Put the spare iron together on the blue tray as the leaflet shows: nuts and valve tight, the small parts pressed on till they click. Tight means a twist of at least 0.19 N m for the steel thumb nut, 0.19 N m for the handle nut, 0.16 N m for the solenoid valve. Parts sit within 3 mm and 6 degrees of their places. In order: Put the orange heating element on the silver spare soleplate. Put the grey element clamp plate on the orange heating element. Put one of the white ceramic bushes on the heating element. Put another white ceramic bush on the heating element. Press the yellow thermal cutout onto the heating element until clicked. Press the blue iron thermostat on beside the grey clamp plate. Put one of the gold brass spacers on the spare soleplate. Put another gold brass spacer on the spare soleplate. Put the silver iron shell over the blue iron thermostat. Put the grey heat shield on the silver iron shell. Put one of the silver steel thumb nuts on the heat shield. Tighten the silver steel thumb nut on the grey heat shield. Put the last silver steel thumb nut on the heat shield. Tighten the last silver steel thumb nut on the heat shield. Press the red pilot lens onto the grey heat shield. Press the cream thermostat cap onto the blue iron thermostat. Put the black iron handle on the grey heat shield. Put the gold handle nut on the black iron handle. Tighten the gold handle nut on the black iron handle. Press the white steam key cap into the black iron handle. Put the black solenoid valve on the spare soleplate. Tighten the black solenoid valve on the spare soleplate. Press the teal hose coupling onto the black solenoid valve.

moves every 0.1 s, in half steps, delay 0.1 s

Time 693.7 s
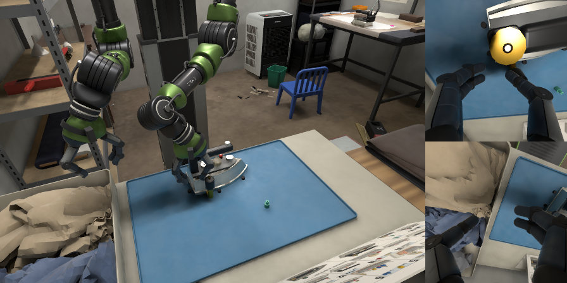C536 R423606366501600499574500567058t500462636i512537637m488537637e417565461 L480633384500600499599500511034t500525645i512474646m488474646e502555456

L517500510t500509501
L520502506
L520502504t500508501
L518500502
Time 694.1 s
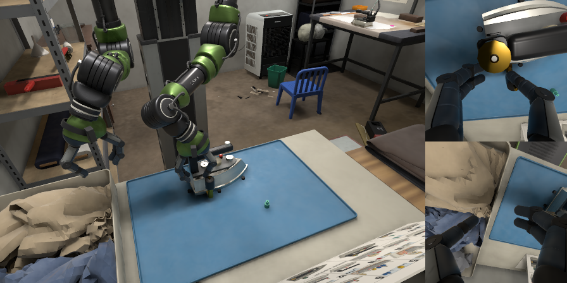C536 R423606367501600499574500567058t500462636i512537637m488537637e417565461 L482634385500600499599500511038t500529646i512474646m488474646e503557457

L516500501
L516498499t500502500
L516498499
L516496497t500498500
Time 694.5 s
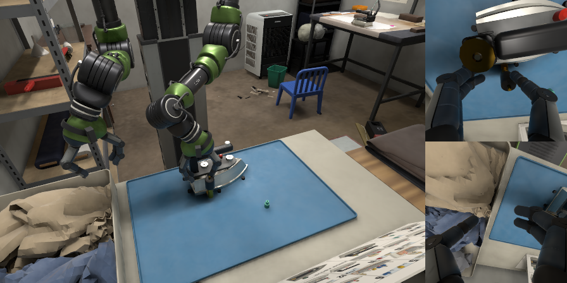C536 R423606366501600499574500567058t500462636i512537637m488537637e417565461 L485634385500600499599500511043t500534646i512474646m488474646e504557458

L516498497t500497500
L516498497t500496500
L514500497t500495499
L511498495
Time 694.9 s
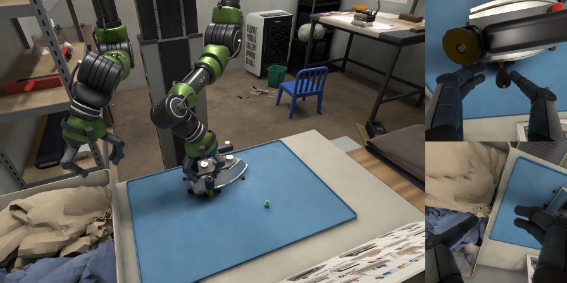C536 R423606366501600499574500567058t500462636i512537637m488537637e417565461 L488633384500600499599500511039t500530646i512474646m488474646e505557458

L509500493
L507498491t500498500
L507498489
L507498489t500498500
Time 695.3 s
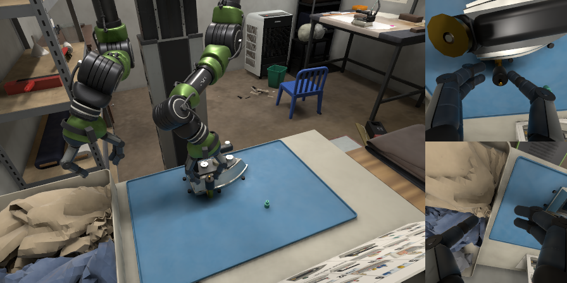C536 R423606366501600499574500567058t500462636i512537637m488537637e417565461 L489634383500600499599500511037t500528646i512474646m488474646e505557457

hold
Lt500498500
hold
hold
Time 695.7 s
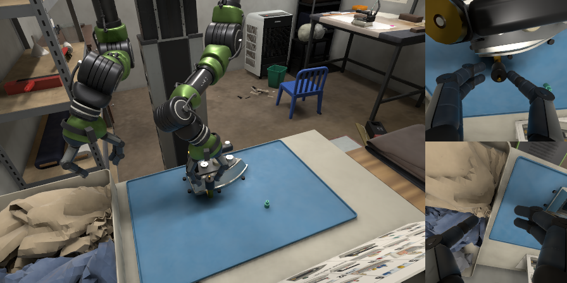C536 R423606366501600499574500567058t500462636i512537637m488537637e417565461 L490633381500600499599500511036t500527646i512474646m488474646e505556456

L500498500
L498500496
L497500492t500498499
L495500489
L495498487
L495498487
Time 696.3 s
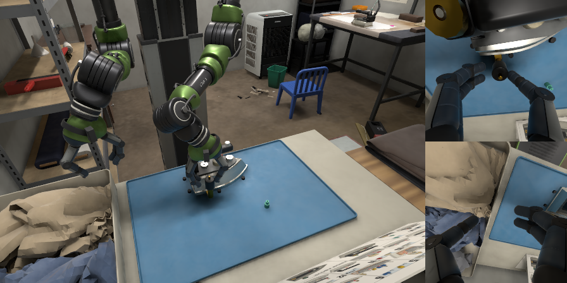C536 R423606366501600499574500567058t500462636i512537637m488537637e417565461 L489634380500600499599500511038t500529646i512474646m488474646e505555454

L495498487t500496499
L493500489
L491500491t500495499
L489500493
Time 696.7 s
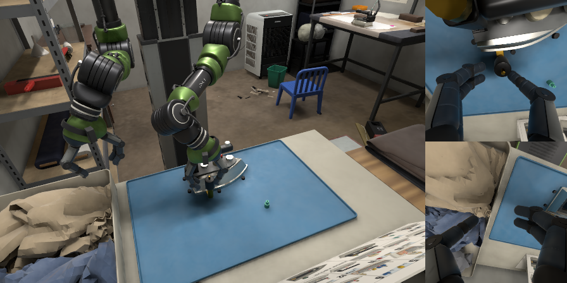C536 R423606366501600499574500567058t500462636i512537637m488537637e417565461 L488634377500600499599500511037t500528645i512474646m488474646e503554451

L488500495
L488500495
L488500497t500495499
L486498499
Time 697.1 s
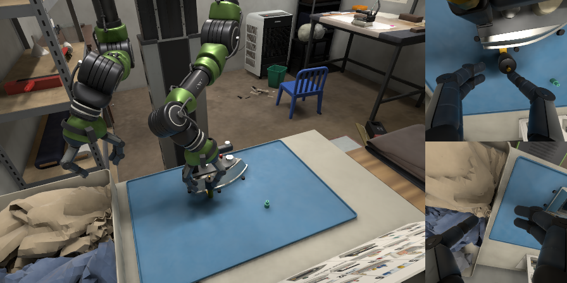C536 R423606366501600499574500567058t500462636i512537637m488537637e417565461 L487634375500600499599500511037t500528645i512474646m488474646e502552449

L486498501
L486500505
L485500507
L485500507
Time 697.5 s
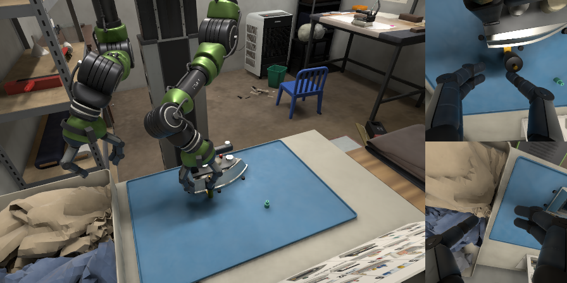C536 R423606366501600499574500567058t500462636i512537637m488537637e417565462 L485634375500600499599500511035t500526645i512474646m488474646e501551448

L485498507t500498500
L487500511
L489500513
L491500515t500501501
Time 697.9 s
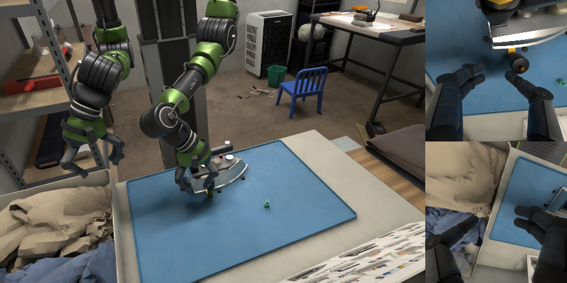C536 R423606366501600499574500567058t500462636i512537637m488537637e417565462 L482634375500600499599500511032t500523645i512474646m488474646e499551448

L493500513t500502501
L493500515t500503501
L495500516t500504501
L496500518
